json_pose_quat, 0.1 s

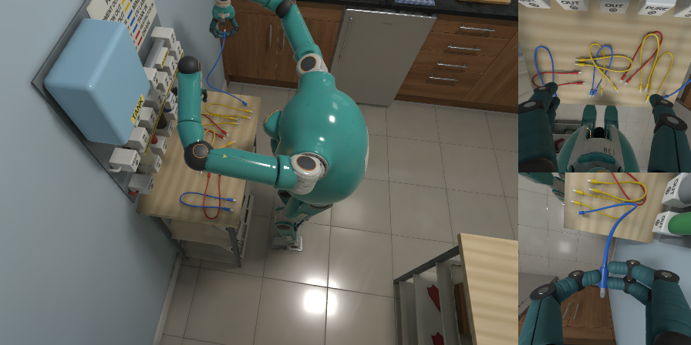R 422 -403 1161, 5 7 -100, 97 23 6, 6, tips 0 -13 130, 12 12 131, -12 9 131. L 440 -13 1117, 0 0 -100, 0 -100 0, 126, tips 0 75 145, 12 -74 147, -12 -74 147. Base. Camera 95 749 2109, 7 -48 -88, -99 -15 0
{"right": {"position": [0.422, -0.403, 1.161], "rotation": [0.001, -0.621, -0.783, -0.042], "gripper": 0.006, "thumb": [0.000, -0.013, 0.130], "index": [0.012, 0.012, 0.131], "middle": [-0.012, 0.009, 0.131]}, "left": {"position": [0.440, -0.013, 1.117], "rotation": [0.001, -1.000, -0.001, -0.002], "gripper": 0.126, "thumb": [0.000, 0.075, 0.145], "index": [0.012, -0.074, 0.147], "middle": [-0.012, -0.074, 0.147]}, "base": [0.000, 0.000, 0.000]}

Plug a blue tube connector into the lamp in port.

{"right": {"position": [0.429, -0.394, 1.168], "rotation": [0.000, -0.572, -0.820, -0.034], "gripper": 0.000, "thumb": [0.000, 0.000, 0.121], "index": [0.012, 0.003, 0.127], "middle": [-0.012, 0.000, 0.126]}, "left": {"position": [0.439, -0.013, 1.115], "rotation": [0.001, -1.000, -0.001, -0.001]}}
